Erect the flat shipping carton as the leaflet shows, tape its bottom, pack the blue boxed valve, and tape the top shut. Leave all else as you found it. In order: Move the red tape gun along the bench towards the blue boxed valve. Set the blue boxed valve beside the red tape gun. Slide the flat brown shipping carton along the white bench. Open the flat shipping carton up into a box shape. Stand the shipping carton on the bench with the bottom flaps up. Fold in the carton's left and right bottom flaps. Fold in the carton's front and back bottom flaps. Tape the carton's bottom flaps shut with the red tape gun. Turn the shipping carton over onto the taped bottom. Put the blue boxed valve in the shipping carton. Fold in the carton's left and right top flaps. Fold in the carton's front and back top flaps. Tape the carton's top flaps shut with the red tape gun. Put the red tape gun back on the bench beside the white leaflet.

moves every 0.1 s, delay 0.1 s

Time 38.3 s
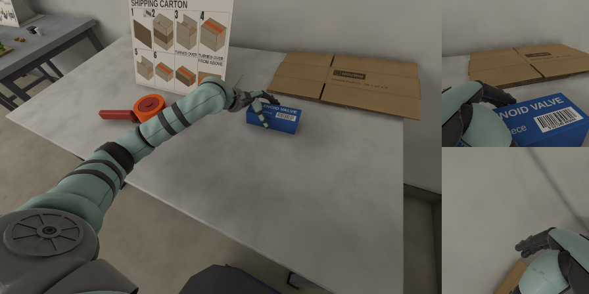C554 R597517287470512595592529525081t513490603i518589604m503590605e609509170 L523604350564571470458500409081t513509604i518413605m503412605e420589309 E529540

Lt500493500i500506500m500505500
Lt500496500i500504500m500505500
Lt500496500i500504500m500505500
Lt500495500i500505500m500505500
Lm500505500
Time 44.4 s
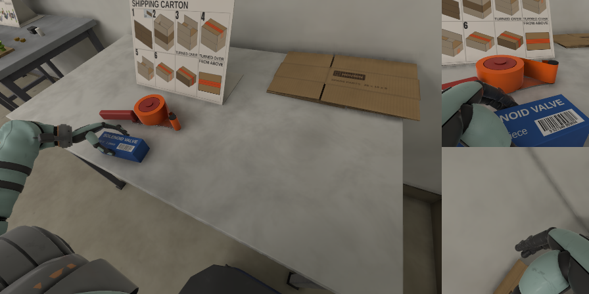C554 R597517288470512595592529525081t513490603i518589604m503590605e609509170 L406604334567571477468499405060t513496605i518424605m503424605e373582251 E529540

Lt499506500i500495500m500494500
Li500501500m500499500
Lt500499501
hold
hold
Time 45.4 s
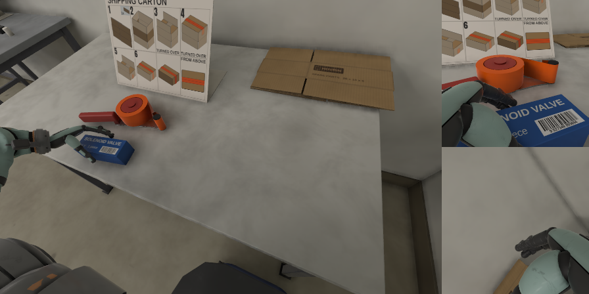C556 R589516299459512591589529536081t513490603i518589604m503590605e615509184 L395603323569571485480499402079t513506604i518415605m503414605e371581236 E522541

E422513
E452508
hold
hold
hold
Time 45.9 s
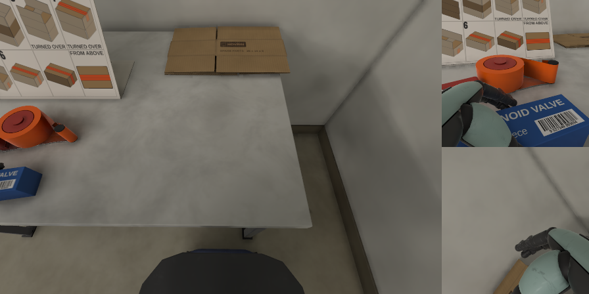C561 R559515327431512571571529564081t513490603i518589604m503590605e622507228 L368602282570571510515499401079t513506604i518415605m503414605e376580192 E501545

hold
hold
hold
R514494505501502504500t500501500i500499500 L500482500
R528490512502505509500t500507502i500496501m500498500 L501466502501500501500
R537492516501506512500t500502501i500499501 L510464507501500503500
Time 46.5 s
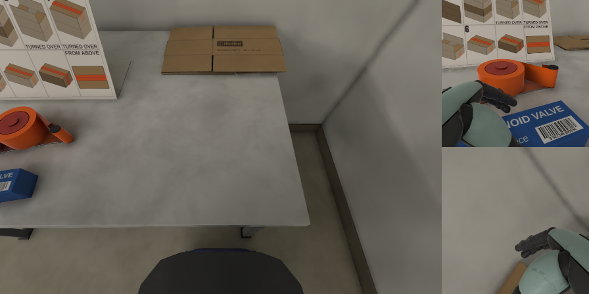C561 R561513330431508572570532564081t513490603i518588605m503590605e624509230 L367597280569571511516499401079t513506604i518415605m503414605e376578190 E500545

R542494518501507513500t500507501i500496501 L519468512502500505500
R544499519500507514500t500512502i500492502m500497501 L528474516503500506500
R544504519499507515500t500504500i500496500m500495500 L535479519504500507500e497499506
R543510520498507515500i500501499 L540483522504500507500e496500510
R540516521497507514500t500498499i500505498m500496499 L542486523505500508500
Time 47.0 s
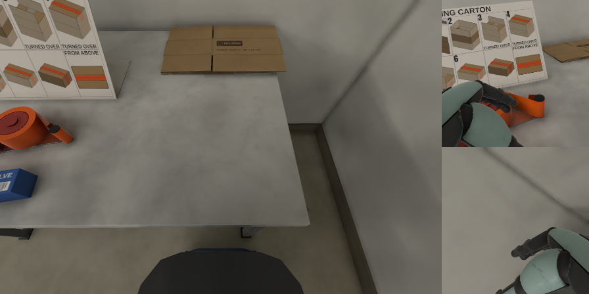C561 R584513341440492580566551555069t513500605i518578607m503585606e630527234 L380582289561578514516506401079t513506605i518415605m503414605e372572191 E500545

R536522521497506514500i500504498m500496500 L542490524505500508500
R532527520496505514500t500500499i500501498m500495500 L543493524505500508500
R528533520494504514500t500502499i500500498m500495500 L544496525505500509500e491492527
R523537520493503513500t500505500i500503499m500498500 L544497526505500509500e490491533
R516540520493503512500t500501500i500504499m500498500 L544498525505500509500e491486540
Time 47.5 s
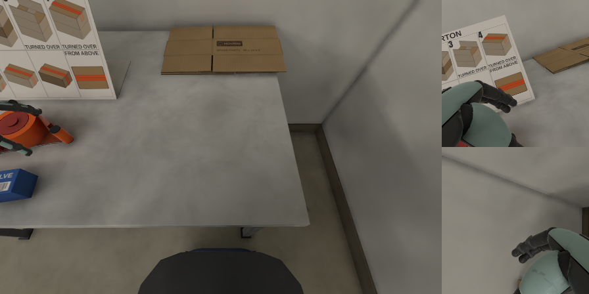C561 R603529354451484586554572544066t513500605i517578606m504578605e632538238 L404579304547586521514516402079t513506605i518415605m503414605e368569202 E500545

R510542520493502512500t500505500i500497500m500495500 L544499525505500509500e492484544
R504542519493500511500i500493499 L543498526505500510500e495480552
R499544518492500511500t500505500i500499500m500499500 L541499527505500510500
R493544516492499510500t500516499i500493500m500495499 L535501530505499509500m500501500e506491559
R488543515492498509500t500503500i500497500m500495500 L530502534506499509500t500498500i500502500m500502500e514512559
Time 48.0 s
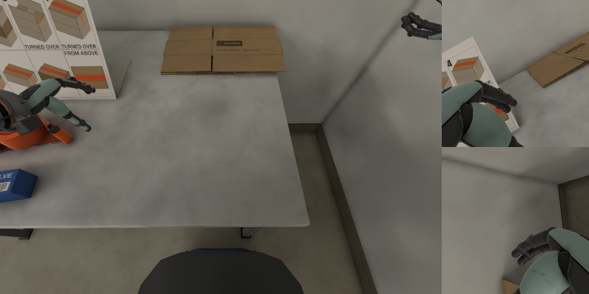C561 R606554366455487588536588532057t513506605i517577606m504574605e629553248 L427580319530591528510527404079t513506605i518415605m503414605e364558228 E500545

R483542514492497509500t500502500i500493500 L525504538506500509500t500496501i500503501m500501500e521527555
R479541513492497508500t500499500m500496501 L522506541505500509500t500499500i500502500m500501500e527531551
R476540511493497507500i500496500m500497500 L519508543504500509500t500497501i500502501m500501500
R474538509493496507500t500502500i500496500m500497500 L516509545504500509500t500489502i500507501m500504500
R471537508493496507500i500496500 L512510547504500507500t500499500i500501500m501500500
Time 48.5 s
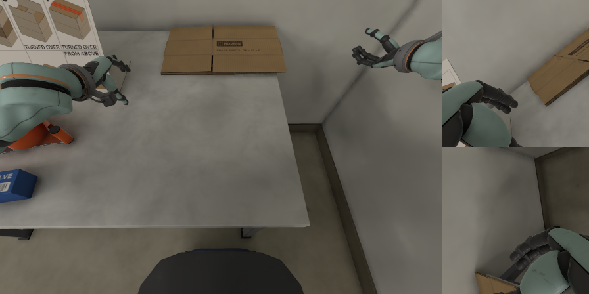C561 R594578374451492587520596520044t513512604i517569606m504567605e622566257 L440584342514592537505536407074t513503605i518418606m503416605e376569256 E500545

R469535507493495507500t500504500i500498500m500498500 L509510547504500506500t500491501i500505500m500503500
R466533505493495506500t500511498i500494499m500496499 L505510548503500504500t501481500i500511501m500507500
R464531504493495505500t500502500i500498500m500499500 L502510548502500503500t500504498i500498499m500502500
R463530503493494505500t500497500 L500510548t500499500i500501500m500503500
R463527501494494505500m500502501 L498510549t499514498i500492498m500497500
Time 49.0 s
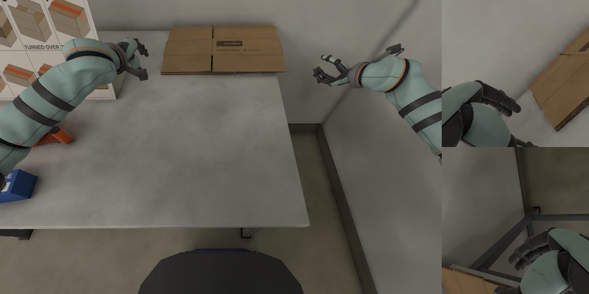C561 R576598377444497583507599508034t513518604i517564605m504564605e613575266 L443589369507591541501541409056t513491606i518425607m503421605e391575273 E500545

R466523500495495504500 L497509549
R472518499495496504500 L497508544
R484509498497497502500 L498504526
R495501498 L499501507
hold
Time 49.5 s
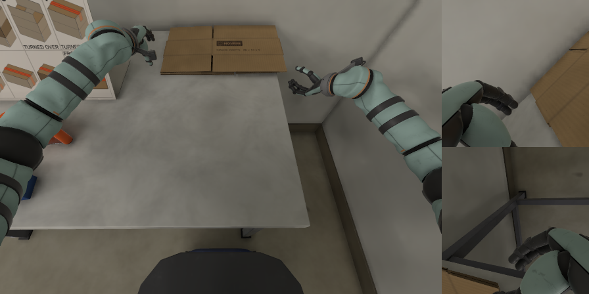C561 R561609377437500578500600500040t513513604i517565606m504566606e604581270 L442594390507591541501541409070t512502605i518420605m503419605e405572284 E500545

hold
hold
L500499500
R500497499
R500496498
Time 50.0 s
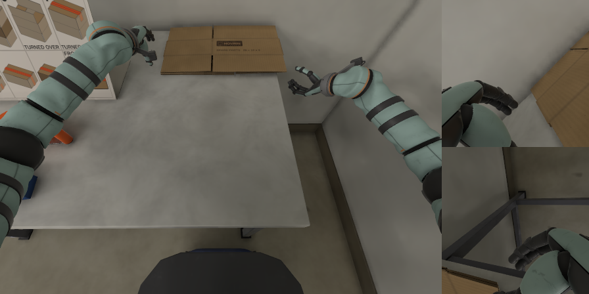C561 R561609378437500578500600500040t513513604i517565606m504566606e604581271 L442594390506591541501541409070t512502605i518420605m503419605e406572285 E500545

hold
hold
hold
R493499508500499500500 L500507506
R488499517500498500500 L501515514
R487499519500498500500 L501517515
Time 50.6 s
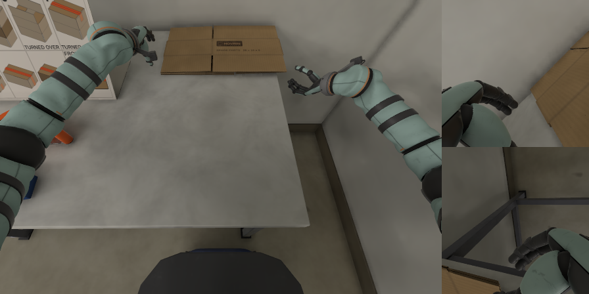C561 R560608379437500577500600500040t513513604i517565606m504566606e603581273 L442595392506591541501541409070t512502605i518420605m503419605e407572286 E500545

R487498517500498500500 L501515512
R488498514 L501512507
R490498510 L501509504500499500500
R494498505 L501504501
hold
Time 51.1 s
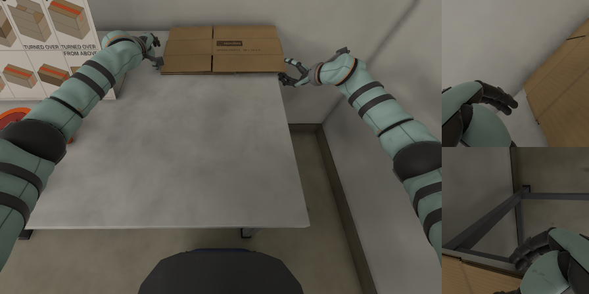C561 R554609388434500575500600500040t513513604i517565606m504566606e592578281 L443604398506591541502541409070t512502605i518420605m503419605e415572289 E500545

L500500498
R500498498
L501499498t501501500
L504499499
R500498499 L508499499
L510499499
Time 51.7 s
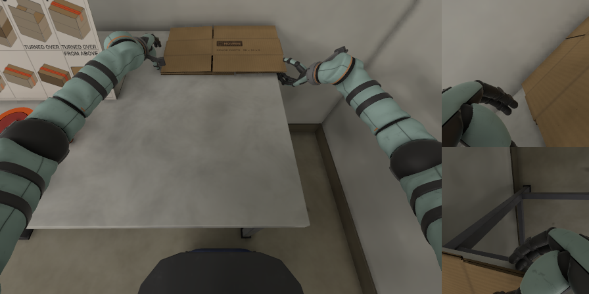C561 R553609389435500576500600500040t513513604i517565606m504566606e592578282 L444604399506591540502540409070t512502605i518420605m503419605e416572289 E500545

L510499499t501501499
L506499498
Lt502501499
Lt502501500
Rt500503500i500496500m500497500
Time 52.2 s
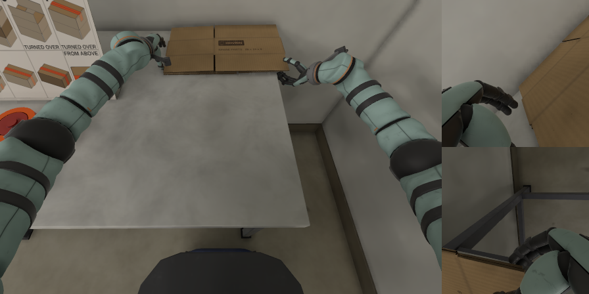C561 R554609389435500576500600500040t513513604i517565606m504566606e591578282 L447604399506591541502540409070t512502604i518420605m503419605e418573290 E500545

R500499498t500505500i500494500m500494500
Rt500505500i500494500
Rt500505500i500494500m500494500
Rt500504500i500494500m500494500
Rt500504500i500494500m500494500
Rt500504500i500493500m500494500
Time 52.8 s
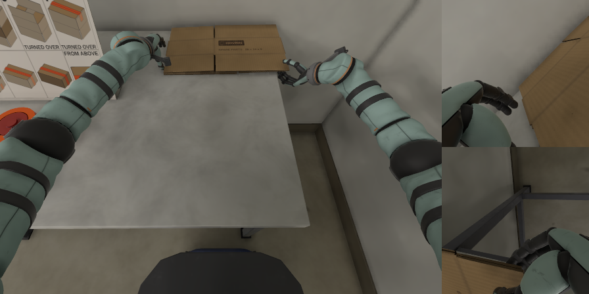C561 R554609389435500576500600500026t513519604i517557606m504558606e591578282 L447604399506591541502540409070t513502604i518420605m503419605e418573290 E500545

Rt500504500i500493499m500494499
Rt500504500i500493499m500494499 Lt502501501
Rt500504500i500494500m500494500
Rt500504500
Rt500505500i500501500m500495500
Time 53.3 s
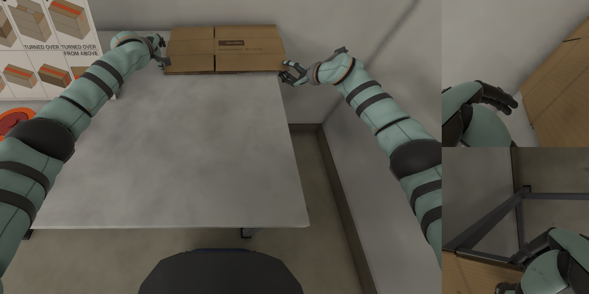C561 R554609389435500576500600500012t513524604i517548605m504549605e591578282 L447604399506591541502540409070t513502605i518420605m503419605e418573290 E500545

Rt500505500m500495500
Rt499505500m500497500 Lt501501499
Rt500505499i500495499m500498499
Rt501517493i499487495m500494495
Rt503527487i499480491m500489493 Lt501501499
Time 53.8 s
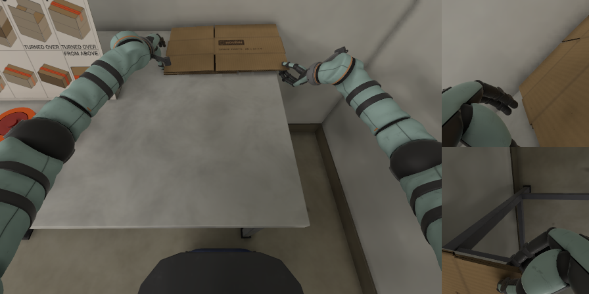C561 R554609389435500576500600500006t513529605i517548605m504546607e591578282 L447604399506591540502540409070t513502605i518420605m503419605e418573290 E500545

Rt504529485i499480490m501488493
Rm501488494
hold
hold
hold
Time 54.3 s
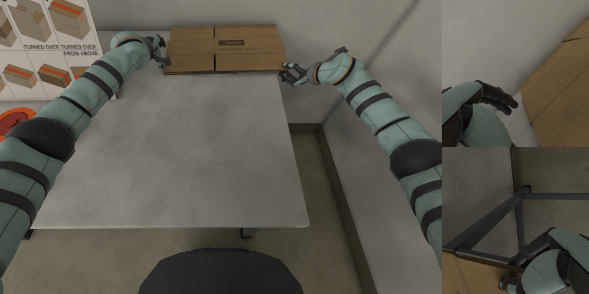C561 R554609389435500576500600500002t513530604i517544605m501545605e591578282 L447604399506591540502540409071t513503604i518420605m503419605e418573290 E500545

R499497498500499500500
Lt501500501
R499498499 L501499499
R499500499 L502499499
R500500492 L503500493500500500500
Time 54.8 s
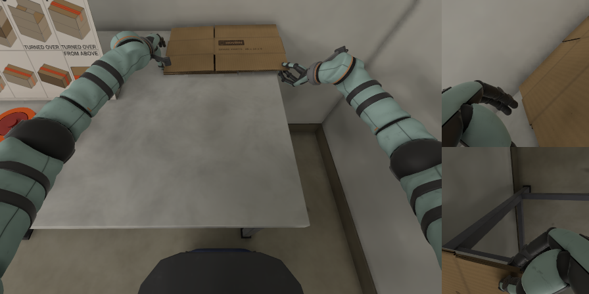C561 R554609389434500575500600500002t513530604i517544605m501545605e591578282 L447604399506591541502540409071t513503604i518420605m503419605e418573290 E500545

R501499481 L504500482499500500500e488506494
R502497474501499500500 L503500475498500500500
R501497471501498500500 L502500473497500500500t503503499
R501498472500498501500 L503500473497500499500t503504499
R502499472499498501500t503529485m503488493e515507482 L503500473497500499500t503504499
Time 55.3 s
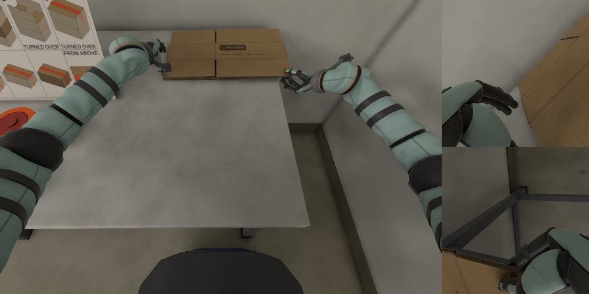C561 R554609379434500575501600501002t513530604i517544605m501545605e601581274 L449605390506592538502538407068t511500605i518420605m503419605e411576286 E500545

R501498472500498500500 L503500474496499499500t504504500
R501498472500498500500 L502500474496499500500t504503500
R501498472500498500500i499481490m498489494 L502500473497500500500
R502498473500498500500 L503500473497500499500
R502498473500498501500 L503500474497500500500
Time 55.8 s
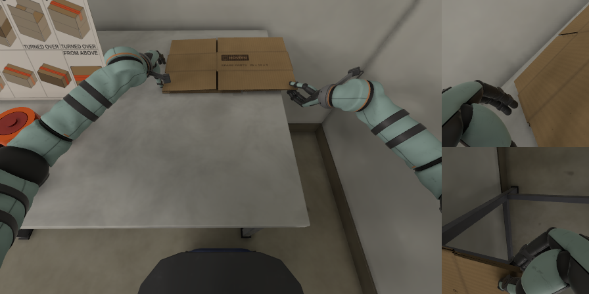C561 R556609364432501573501600500002t514530604i517544605m506545605e611582262 L450605375506595532502532405071t512503605i518420605m503419605e403580279 E500545

R501499473500498501500 L503501474497500500500t504502500
R500499479 L502500479497500499500t504501500e493501494
R499498490500498500500 L501500490
hold
Lt505501500
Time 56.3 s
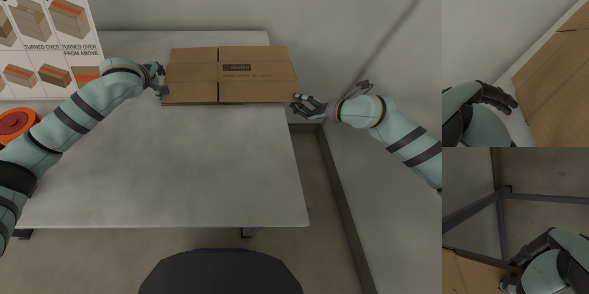C561 R557609353430500572500600500002t513530604i517544605m502545605e617582254 L451606365506596528502528404071t512503604i518420605m503419605e399582275 E500545

hold
R499499500 L501500499t505500500
hold
R499499500e494500501 L500501499t506499500e504496498
R499500500e492497500 Le505492496
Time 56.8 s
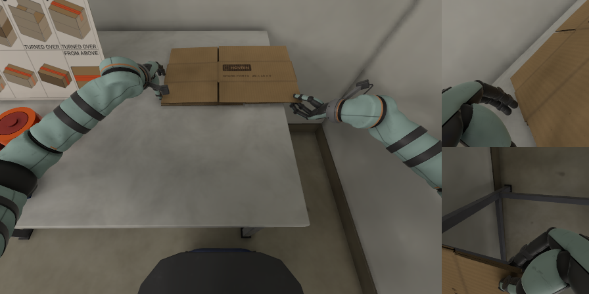C561 R557610353430500571500600500002t513530604i517544605m502545605e617582254 L451606365507596527502527404072t512504604i518420605m503419605e399582275 E500545

Re491494500 Le507491495
Re490494500 L501501498e508490495
Re488492500 Lt505499500e509488495
Re487490500 L501502499500499500500e510486494
Rm502488493e486489500 Le511485494
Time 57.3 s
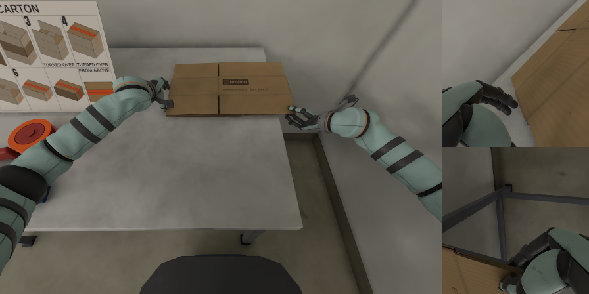C559 R557620359430500571500600500002t513530604i517544605m502545605e613589258 L451617371506596527502527404071t513503604i518420605m503419605e401587278 E500545

Re485489500 Lt505498501e511484494
Re484489500 L501501499e512484494
Rm499489494e484488501 Le512484494
Re484487501 Le512484495
Re483487501 Le513484496
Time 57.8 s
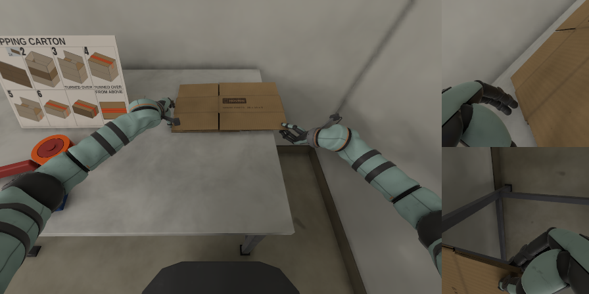C555 R557634366430500571500600500002t513530604i517544605m503545605e606596265 L451631378506596527502527404071t513502604i518420605m503419605e406591282 E500545

Rm502488493e482487502 Le514483496
Re481487502 Le514483496
R498500499e481486503 L500500499e515483497
R498499500e482487504 Le514485498
R498499500e484489504 Le513487499
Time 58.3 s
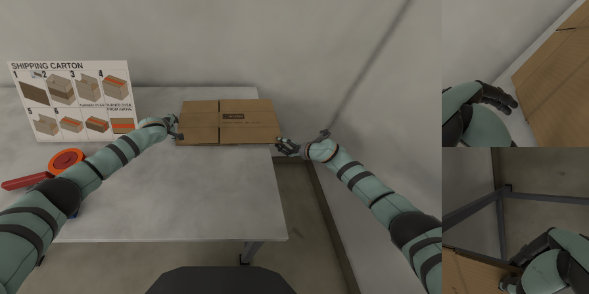C552 R557647373430500571500600500002t513530604i517544605m504545605e598602271 L451644385506596527502527404070t513502605i518420605m503419605e412594287 E500545

Re487491504 L501499499e511490499
Re490492504 Le509493500
R498498500
Re494497503 Le505498500
R498498500 Lt504500500
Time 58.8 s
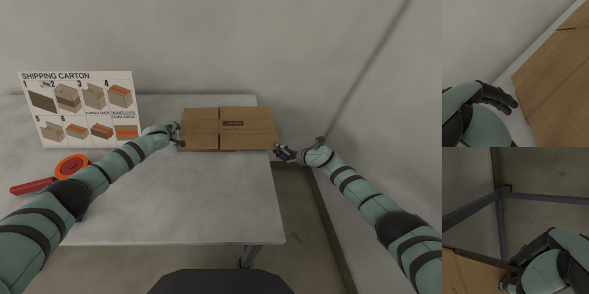C551 R557653375430500571500600500002t513530604i517544605m504545605e592602274 L451649387506596527502527404070t513502605i518420605m503419605e416594289 E500545

hold
hold
hold
R500498485 L502499485500500499500
R501498469501499500500 L503499470500500498500
R501497463501498500500 L503499464500500497500t504502500
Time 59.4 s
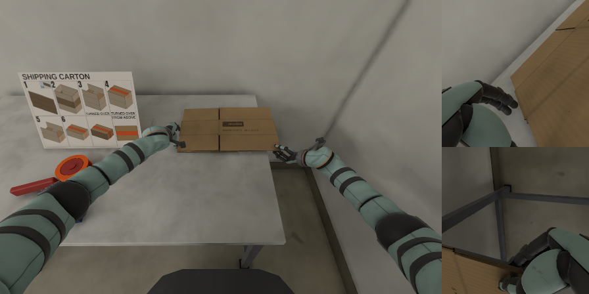C551 R558654373430501571500600499002t513530604i517544605m504545605e594603271 L452650384507596526502526403068t513500605i518420605m503419605e415595286 E500545

R502497463 L503499464499501497500t504503500
R502497464500498501500 L504500465499501497500
R502498464500497501500 L503500466499501496500e483508478
R502498465 L503500466500501496500t504502499e484506478
R502498465500498500500 L504500465500501496500
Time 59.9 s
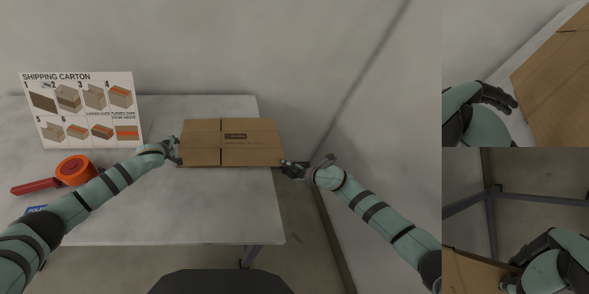C551 R559653353428500569500600500002t513530604i517544605m504545605e607605254 L453650366512596524502524403070t513502605i518420605m503419605e403602274 E500545

R501498464500497500500 L503500464500501496500
R501499464 L503500465500501496500t503502500
R502499464 L503500465500501496500
R502498465501498500500 L504500465500501496500
R501498466 L503500466500501496500e489504476
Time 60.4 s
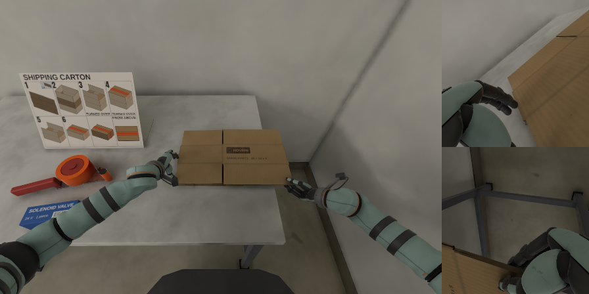C551 R561654333427501568500600500002t513530604i517544605m504545605e614602238 L455650347519595524501524403071t513503604i518420605m503419605e396607260 E500545

R502499467500498501500 L503500468500501496500
R502499469500498501500 L503500469501501496500t504501500
R501498471500498500500 L503500470501501496500
R501498471500498500500 L503500471500501496500
R501498472 L503500472500501497500
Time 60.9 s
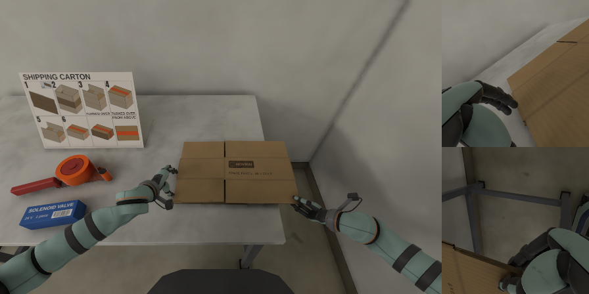C551 R562653316425501566500600500002t513530604i517544605m504545605e619598225 L457650330526594524500524403070t512502604i518420605m503419605e391608246 E500545

R501499473501498500500 L503500473500501497500e495500479
R501499475 L502500475500500497500e495499480
R500499485 L498499484500500498500
R499499495t503522491i499485493m500491496 L494498494
Rt501508498i500495498m500497499 L495497500
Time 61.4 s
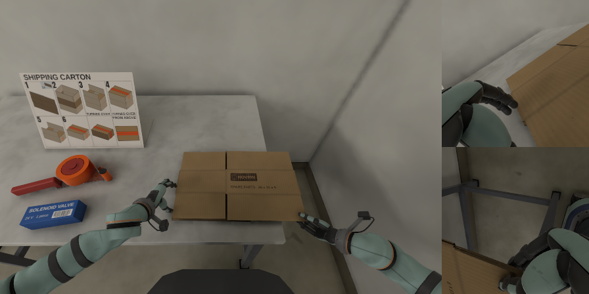C551 R563654303424500565500600500002t513530604i517544605m504545605e621594215 L457650318530593523500524403071t513503604i518420605m503419605e388608237 E500545

Rt500499500i500501500m500501500 L498498500t500499500
Rt499499500 Lt498499500
Rt500499499i500502500m500502499 Lt497499500
Rt500498499i499502499m500502499
Rt500495500i500507500m500507500
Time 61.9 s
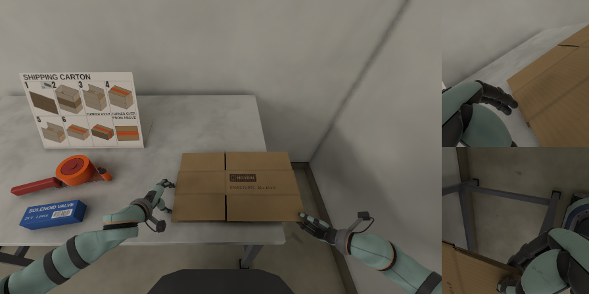C551 R563654303423500564500600500007t513528604i518546605m505547606e620594214 L456650317531592523500524403071t514503604i518420605m503419605e387607236 E500545

Rt500490500i500514500m500512500
Rt500490500i500516500m499513500
Ri500510500
hold
hold
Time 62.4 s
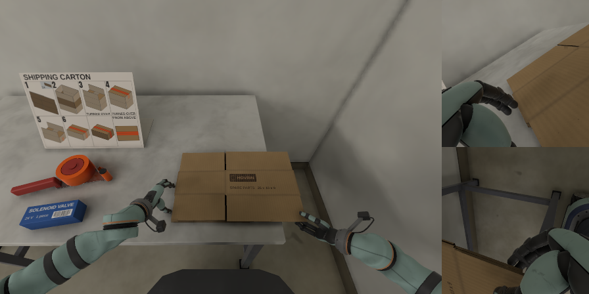C551 R563654303423500564500600500031t513518604i517562605m504560605e620594215 L456650317531592523500524403071t513502604i518420605m503419605e387607236 E500545

hold
hold
Le506506493
Le517517480
Le527523473
Le533524472
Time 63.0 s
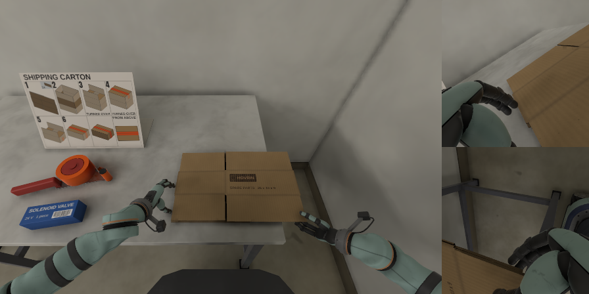C551 R563654303423500564500600500033t513516604i517562605m504562605e621594214 L456650317531592523500524403071t513502604i518420605m503419605e390610232 E500545

Le537523473
Le541521475
Le540517480
hold
hold
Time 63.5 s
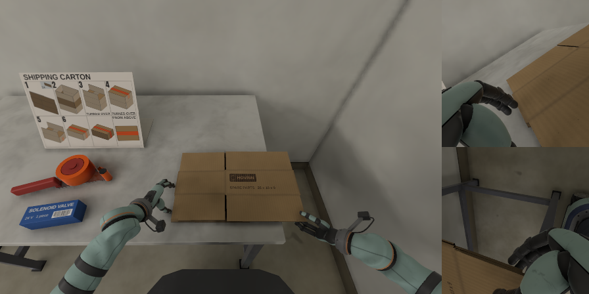C551 R563654303423500564500600500034t513516604i517562605m504562605e620594215 L456650317531592523500524403071t513502604i518420605m503419605e410622219 E500545

hold
R511495490t500496500i500504500m500505500 L493487505
R523491482m500504500 L489476509500500499500
R524483482t500492500i500508500m500508500 L491483509499501496500
R522474486t500497500i500502500m500502500 L495494509499502493500
